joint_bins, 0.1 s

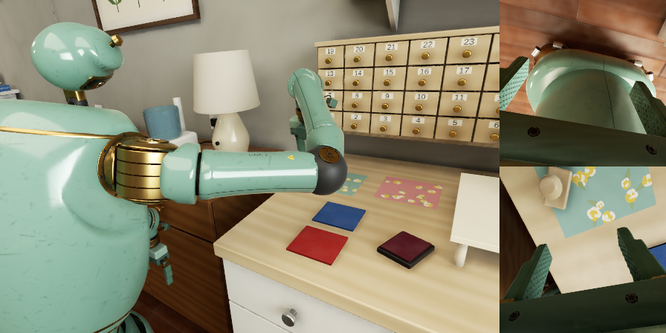R joints 91 49 -51 94 125 -140 97, 610 -332 900, 19 -3 -98, -15 -99 0, 72. L joints 5 13 -43 118 43 -124 88, 286 88 535, 0 0 -100, 0 -100 0, 110. Torso joints 153. Camera -144 -673 1212, 73 57 -37, 58 -81 -9

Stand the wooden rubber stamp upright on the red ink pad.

131 121 123 118 122 130 138 167 128 128 128 128 128 128 128 255 128
